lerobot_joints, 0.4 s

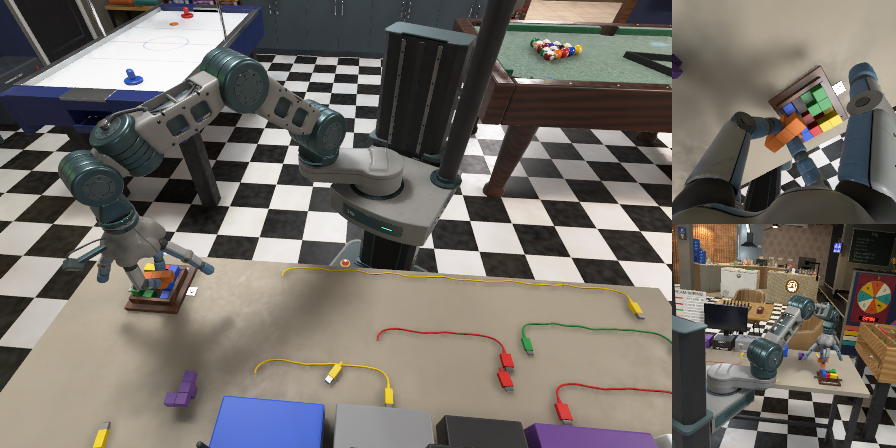R joints 61 -49 41 70 0 69 130, 607 -246 113, -1 0 -100, -79 -62 0, 15, tips 0 -17 158, 109 0 150, 0 18 158, -109 0 150. Torso joints 559. Base. Camera 748 293 695, -59 -37 -72, -54 84 1
{"j1.pos": 61.0, "j2.pos": -48.8, "j3.pos": 41.0, "j4.pos": 70.4, "j5.pos": -0.1, "j6.pos": 69.0, "j7.pos": 129.9, "grip.pos": 10, "thumb_x.pos": 0.0, "thumb_y.pos": -16.8, "thumb_z.pos": 157.5, "index_x.pos": 108.8, "index_y.pos": 0.0, "index_z.pos": 149.6, "middle_x.pos": 0.0, "middle_y.pos": 17.6, "middle_z.pos": 158.0, "ring_x.pos": -109.1, "ring_y.pos": 0.0, "ring_z.pos": 149.6, "t1.pos": 559.4, "forward.pos": 0.0, "left.pos": 0.0, "turn_left.pos": 0.0}

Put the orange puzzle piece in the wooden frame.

{"j1.pos": 58.3, "j2.pos": -43.1, "j3.pos": 45.3, "j4.pos": 65.6, "j5.pos": 0.7, "j6.pos": 68.8, "j7.pos": 136.2, "grip.pos": 1, "thumb_x.pos": 0.0, "thumb_y.pos": -12.7, "thumb_z.pos": 155.8, "index_x.pos": 108.9, "index_y.pos": 0.0, "index_z.pos": 149.5, "middle_x.pos": 0.0, "middle_y.pos": 10.9, "middle_z.pos": 155.2, "ring_x.pos": -109.0, "ring_y.pos": 0.0, "ring_z.pos": 149.6, "t1.pos": 559.4, "forward.pos": 0.1, "left.pos": 0.0, "turn_left.pos": 0.0}
